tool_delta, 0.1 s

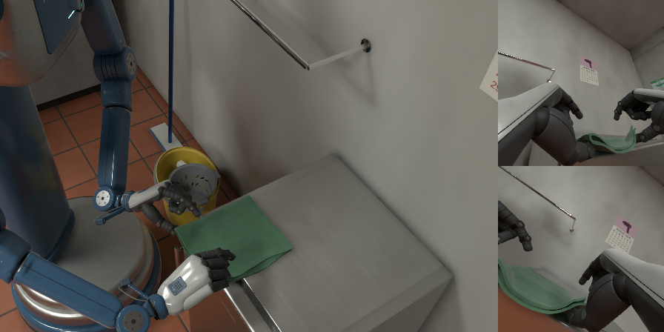R -17 1273 753, 66 57 49, 48 -82 31, 37, tips 21 26 177, 22 107 178, 9 62 106, -14 57 93, -30 56 85. L -118 1280 905, 81 26 -52, -45 85 -28, 38, tips 21 -26 177, 21 -107 178, 9 -62 106, -14 -57 94, -31 -55 84. Camera 2176, 3 75 66, 100 -4 0

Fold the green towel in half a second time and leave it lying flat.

R500498500500500500492t500506500i499494500m500500500r500500500l501500499 L501502500500500500492t500494500i500505500m500501500r500500500l500500499
